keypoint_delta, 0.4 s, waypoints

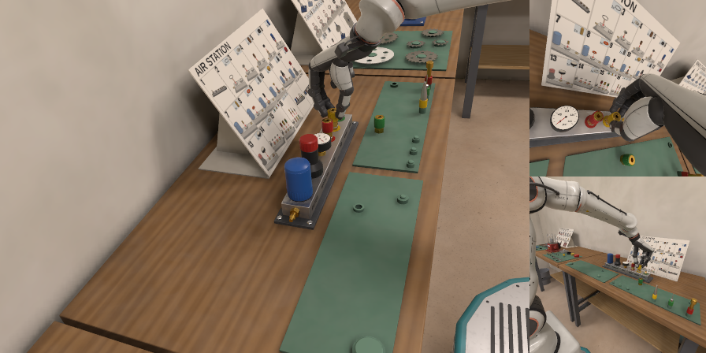R 99 511 953, 0 100 0, -64 0 77, 15, tips 18 49 176, 34 84 177, 8 86 178, -14 61 79, -31 60 72. Base. Camera 598, -8 58 81, 99 13 0

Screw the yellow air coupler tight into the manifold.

R500499501490500511511500489t509526491i497490497m500488495r500500500l501500500 B500500500
